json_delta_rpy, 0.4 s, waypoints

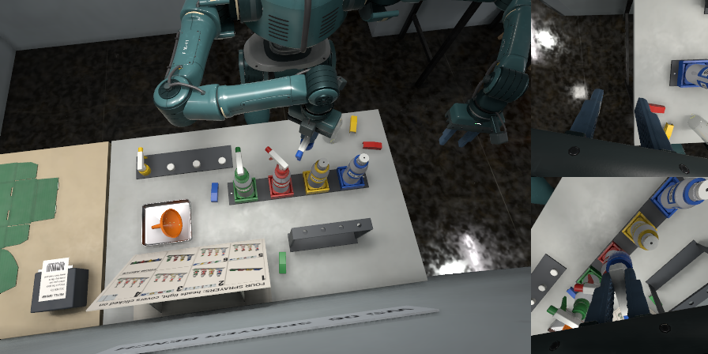R 391 -20 304, 0 -1 -100, 57 82 -1, 15. L 434 375 254, 14 -3 -99, -26 -97 0, 40. Base. Camera 749 -167 1021, -34 3 -94, 13 99 -1

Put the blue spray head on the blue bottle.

{"right": {"position": {"x": 13.8, "y": 81.5, "z": -7.4}, "rotation": {"roll": 0.1, "pitch": -0.3, "yaw": 23.2}, "grip": 0.08}, "left": {"position": {"x": -0.1, "y": -0.1, "z": 0.1}}, "base": {"forward": -0.2, "left": -0.3, "turn_left": 0.0}}
